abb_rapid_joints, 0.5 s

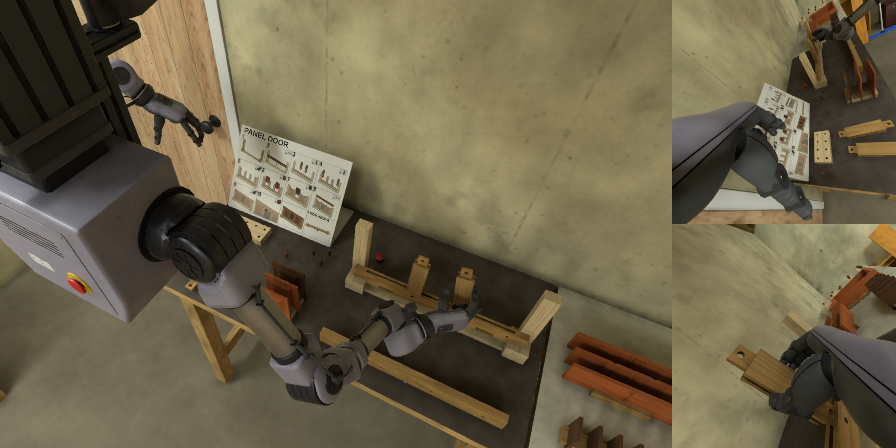R joints -7 32 73 82 38 41, 473 -613 182, 100 -1 2, -1 -99 13, 36, tips 14 22 124, 23 72 126, 5 73 125, -12 43 56, -28 40 51. L joints 22 41 107 -107 96 143, 440 260 374, 0 1 -100, -50 87 1, 96, tips 15 12 123, 26 -105 124, 5 -106 125, -16 -106 122, -40 -102 103. Torso joints 730. Base. Camera -254 -575 1141, 60 29 -74, 45 -89 2
T_ROB_R: MoveAbsJ [-7.3,32.3,72.7,82.4,38.3,41.1], vmax, fine, tool0;
T_ROB_R: g_MoveTo 35.7;
T_ROB_R: Set_thumb [14.3,21.9,124.2];
T_ROB_R: Set_index [22.8,72.4,125.6];
T_ROB_R: Set_middle [5.0,72.7,125.2];
T_ROB_R: Set_ring [-11.8,42.7,55.7];
T_ROB_R: Set_little [-27.8,40.2,50.9];
T_ROB_L: MoveAbsJ [21.6,41.0,107.1,-106.9,96.2,142.7], vmax, fine, tool0;
T_ROB_L: g_MoveTo 96.0;
T_ROB_L: Set_thumb [15.0,12.0,123.1];
T_ROB_L: Set_index [25.9,-105.4,124.4];
T_ROB_L: Set_middle [5.0,-106.2,125.3];
T_ROB_L: Set_ring [-16.1,-106.3,121.7];
T_ROB_L: Set_little [-39.7,-102.0,103.2];
Set_torso [730.0];
Set_base [0.0,0.0,0.0];

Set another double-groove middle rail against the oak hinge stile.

T_ROB_R: MoveAbsJ [-7.6,34.3,73.4,89.2,35.8,41.2], vmax, fine, tool0;
T_ROB_R: g_MoveTo 21.2;
T_ROB_R: Set_thumb [21.3,58.9,110.2];
T_ROB_R: Set_index [20.8,50.5,119.4];
T_ROB_R: Set_middle [5.0,54.4,119.0];
T_ROB_R: Set_ring [-11.6,42.7,55.6];
T_ROB_R: Set_little [-27.3,39.5,51.4];
Set_base [0.0,0.2,0.0];
